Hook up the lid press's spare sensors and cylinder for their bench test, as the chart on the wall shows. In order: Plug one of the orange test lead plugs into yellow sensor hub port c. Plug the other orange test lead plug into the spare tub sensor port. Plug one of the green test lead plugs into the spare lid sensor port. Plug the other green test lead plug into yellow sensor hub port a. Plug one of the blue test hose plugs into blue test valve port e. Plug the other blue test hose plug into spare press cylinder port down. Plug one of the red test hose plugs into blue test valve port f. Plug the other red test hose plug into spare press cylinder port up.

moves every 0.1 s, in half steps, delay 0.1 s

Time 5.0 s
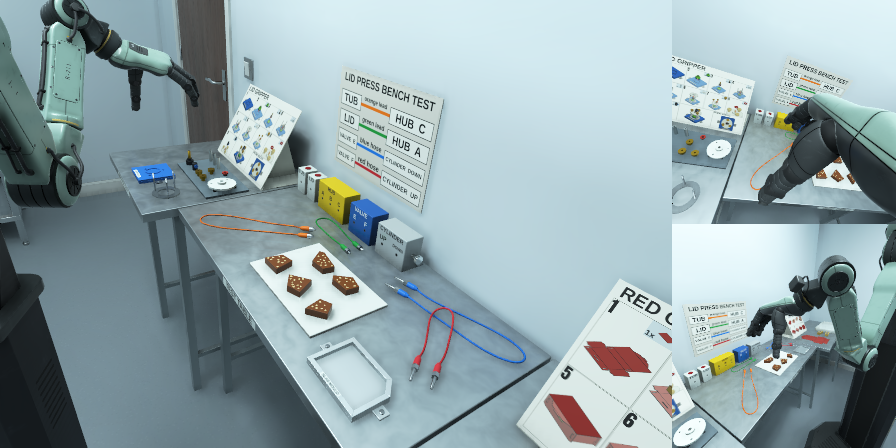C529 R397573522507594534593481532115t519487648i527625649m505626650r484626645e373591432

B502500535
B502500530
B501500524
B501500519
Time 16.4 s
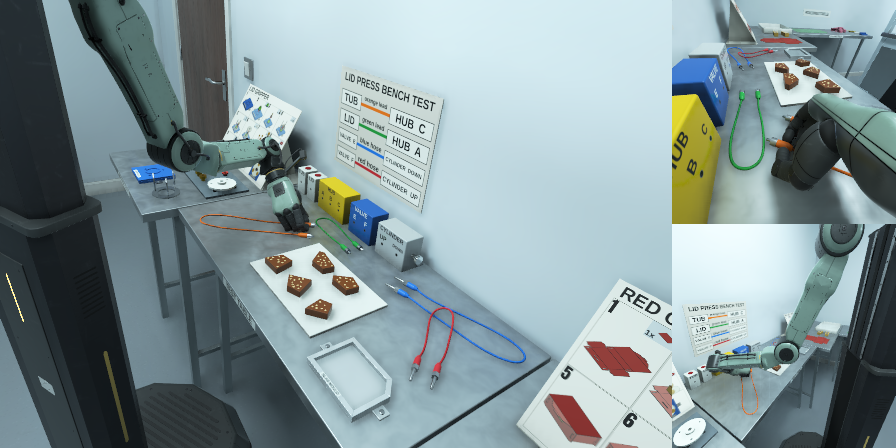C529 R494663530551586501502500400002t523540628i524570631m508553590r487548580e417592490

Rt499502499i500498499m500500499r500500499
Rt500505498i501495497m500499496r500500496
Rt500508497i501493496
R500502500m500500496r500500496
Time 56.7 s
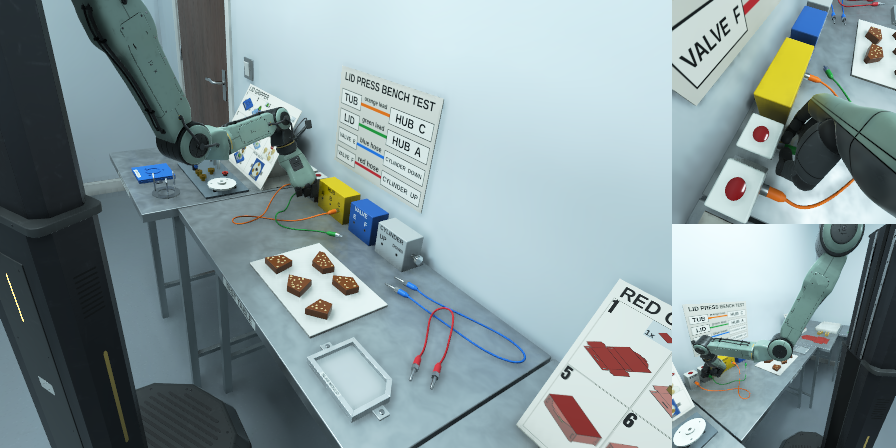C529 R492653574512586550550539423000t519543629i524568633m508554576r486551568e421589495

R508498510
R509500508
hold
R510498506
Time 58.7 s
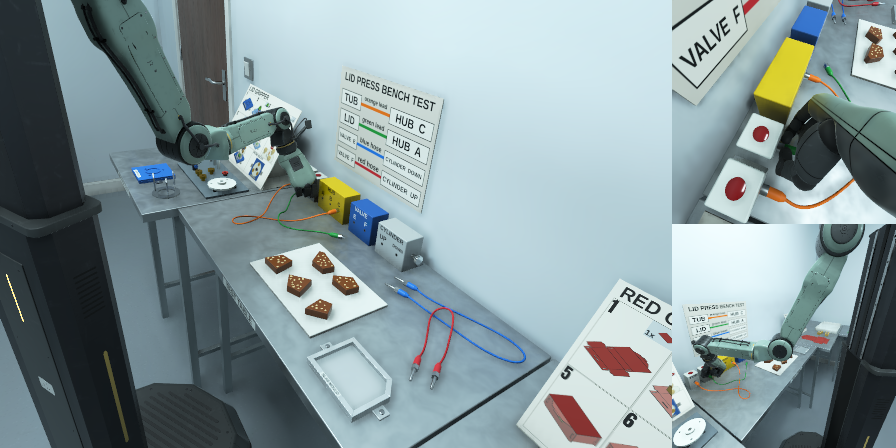C529 R492653574512585551550539423000t519543629i524568633m508554576r486551568e421589495

hold
hold
hold
hold
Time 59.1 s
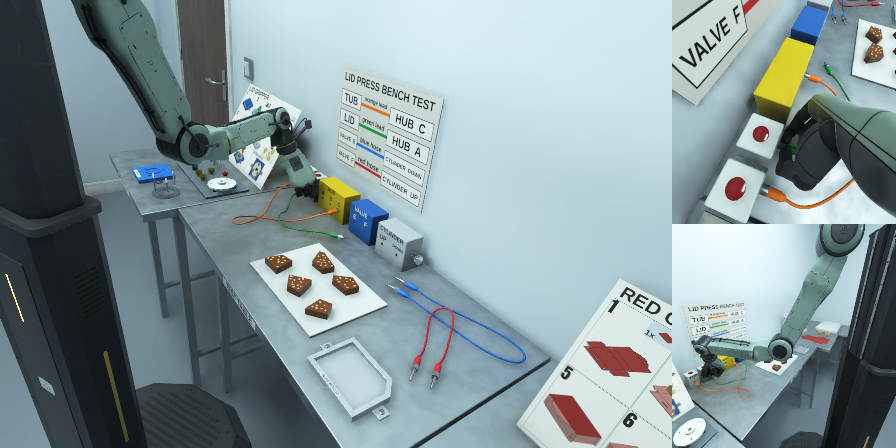C529 R492653574512585551550539423000t519543629i524568633m508554576r486551568e421589495

hold
hold
hold
hold
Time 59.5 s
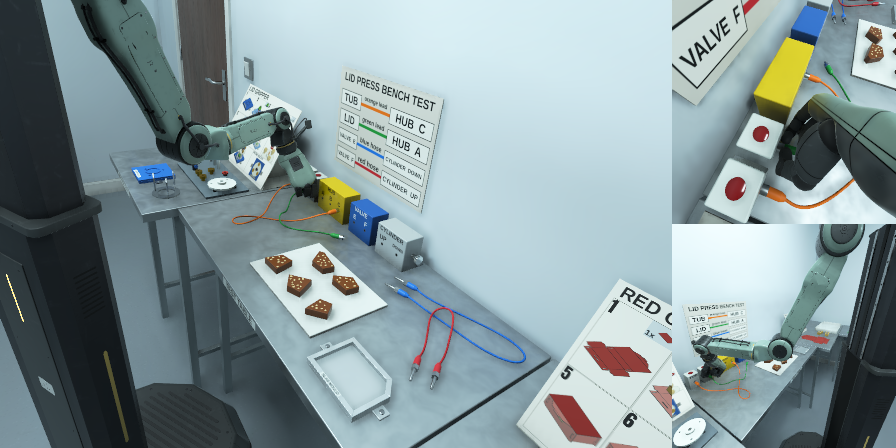C529 R492653574512585551550539423000t519543629i524568633m508554576r486551568e421589495

hold
hold
hold
hold
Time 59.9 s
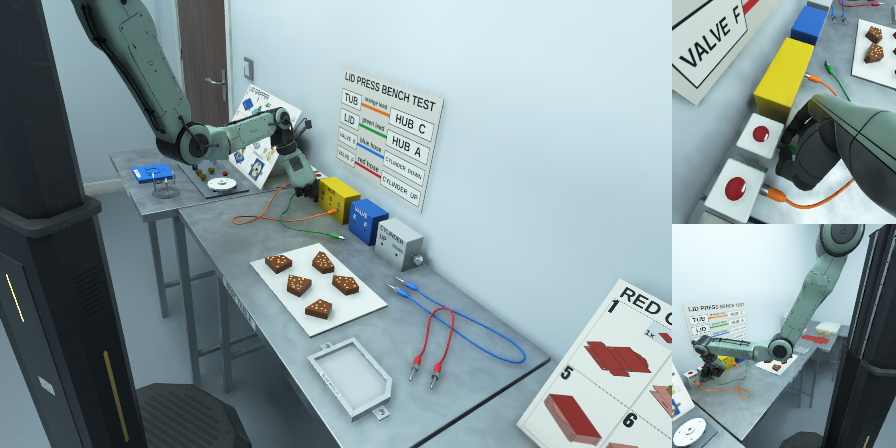C529 R492653574512585551550539423000t519543629i524568633m508554576r486551568e421589495

hold
hold
hold
hold
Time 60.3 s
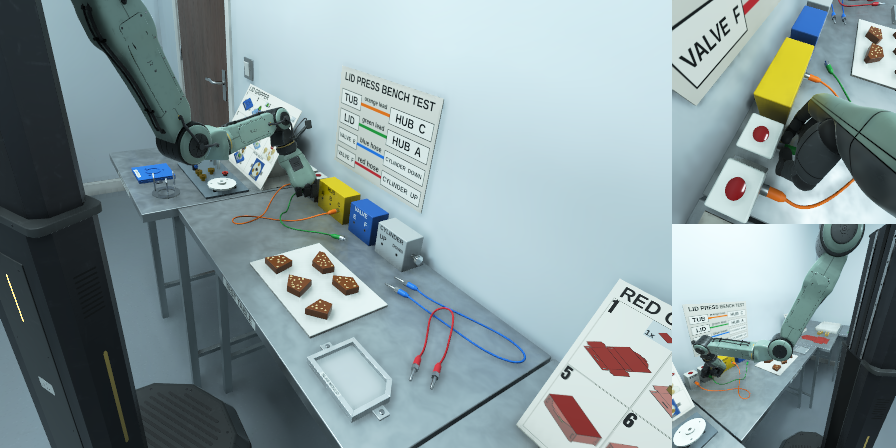C529 R492653574512585551550539423000t519543629i524568633m508554576r486551568e421589495

hold
hold
hold
hold
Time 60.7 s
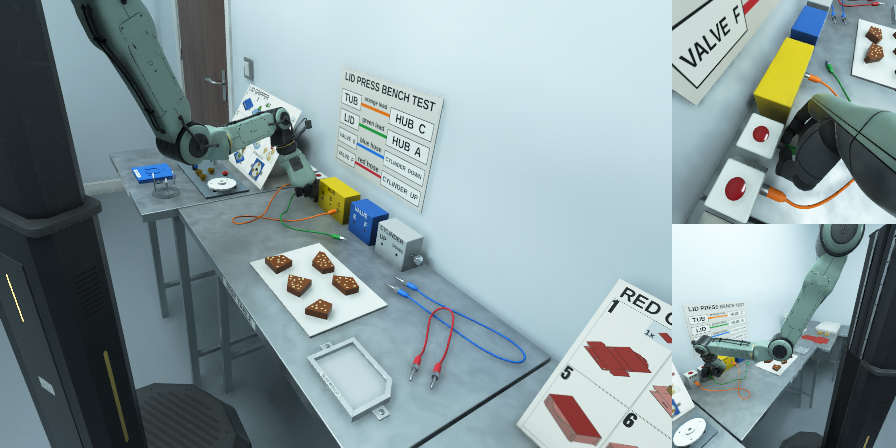C529 R492653574512585551550539423000t519543629i524568633m508554576r486551568e421589495

hold
hold
R506498506
R503498502
R500500500500500500500
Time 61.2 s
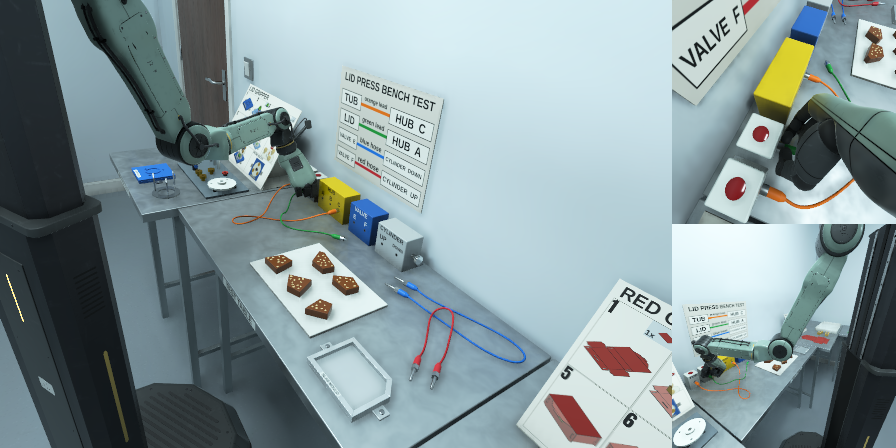C529 R492653574512585551550539423000t519543629i524567633m508554576r486551568e420590495

R497500498
hold
R497500498t506524485i506475481m500501499r500501499
Rt505520488i505478485m500501498
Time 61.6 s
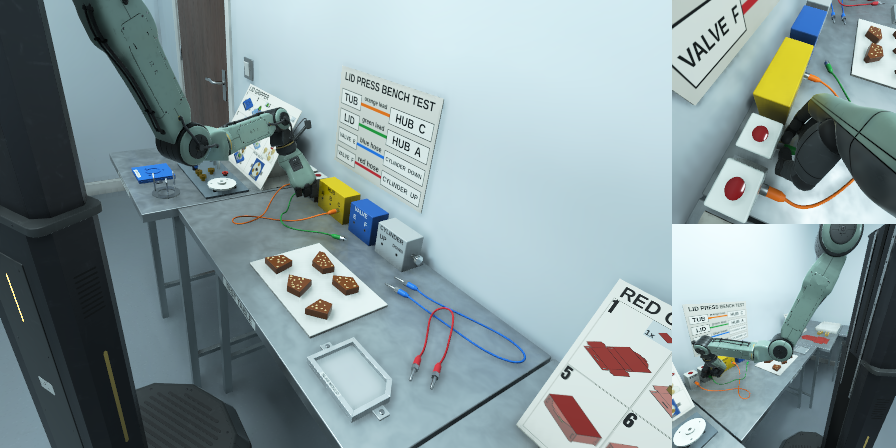C529 R492653574512585551550539423000t520543629i524567633m508554576r486552568e420590495

Rm500500499
Rt503516491i504482489
R498500499t501506497i501494497m500500501
R500500500t499500500i500501500
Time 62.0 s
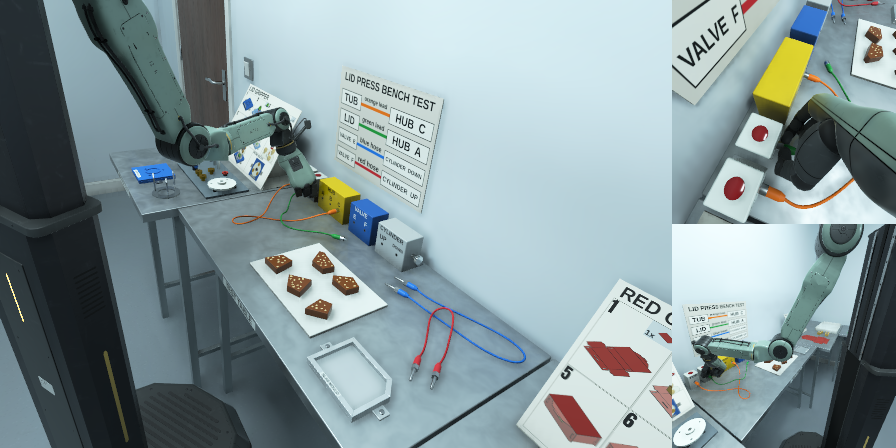C529 R492653574512585551550539423000t520542629i524567633m508554575r486552567e420590495

Rt500499500
R502498501i500501500
Rt500499500i500501500
R500496500t500497500i500503500
